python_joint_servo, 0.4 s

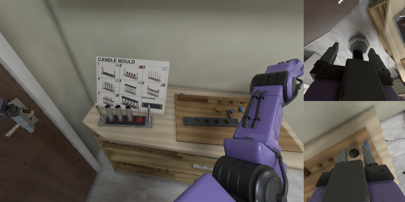R joints 132 60 -73 40 65 -70 -15, 228 -902 946, 18 -29 -94, -85 -52 0, 50. L joints 158 14 23 90 5 -90 49, 511 186 1106, 0 0 -100, 0 -100 0, 94. Torso joints 705. Base. Head -34 43. Camera 119 -46 1426, 60 -41 -69, -56 -83 0
right.servo_j([2.297, 1.039, -1.277, 0.696, 1.142, -1.222, -0.270])
right.gripper.move(0.050)
left.servo_j([2.754, 0.243, 0.401, 1.563, 0.088, -1.564, 0.862])
left.gripper.move(0.094)
torso.move(0.705)
base.move(0.000, 0.000, 0.000)
head.move(-0.595, 0.757)

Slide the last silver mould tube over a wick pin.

right.servo_j([2.297, 1.039, -1.277, 0.699, 1.141, -1.221, -0.272])
right.gripper.move(0.019)
